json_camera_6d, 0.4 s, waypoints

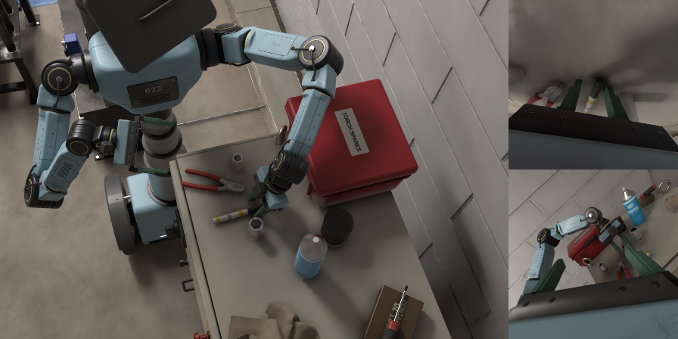R -223 -55 1564, 99 11 6, -11 99 -1, 110. L 4 100 1693, -41 51 76, 31 86 -40, 42. Camera 1576, 3 -44 -90
{"right": {"position": [-0.223, -0.055, 1.564], "rotation": [0.062, -0.006, -0.998, -0.112, 0.994, -0.013], "gripper": 0.110}, "left": {"position": [0.004, 0.100, 1.693], "rotation": [0.856, -0.068, 0.513, 0.311, 0.860, -0.404], "gripper": 0.042}}

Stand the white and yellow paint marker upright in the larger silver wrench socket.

{"right": {"position": [-0.223, -0.055, 1.564], "rotation": [0.062, -0.006, -0.998, -0.112, 0.994, -0.013], "gripper": 0.110}, "left": {"position": [0.003, 0.100, 1.693], "rotation": [0.856, -0.068, 0.512, 0.310, 0.860, -0.405], "gripper": 0.000}}
